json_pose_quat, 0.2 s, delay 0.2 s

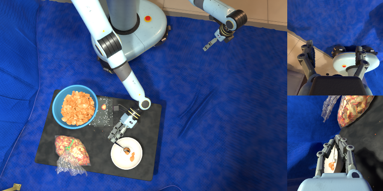R 579 -460 88, 23 -95 -20, -65 0 -76, 3. L 488 241 143, -15 0 -99, 0 -100 0, 104. Camera 752 -404 1147, -24 18 -96, 59 80 0
{"right": {"position": [0.579, -0.460, 0.088], "rotation": [0.138, 0.342, -0.694, 0.618], "gripper": 0.003}, "left": {"position": [0.488, 0.241, 0.143], "rotation": [0.001, -0.997, -0.001, 0.075], "gripper": 0.104}}

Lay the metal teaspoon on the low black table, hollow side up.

{"right": {"position": [0.579, -0.460, 0.112], "rotation": [0.138, 0.342, -0.694, 0.619], "gripper": 0.000}, "left": {"position": [0.488, 0.241, 0.144]}}
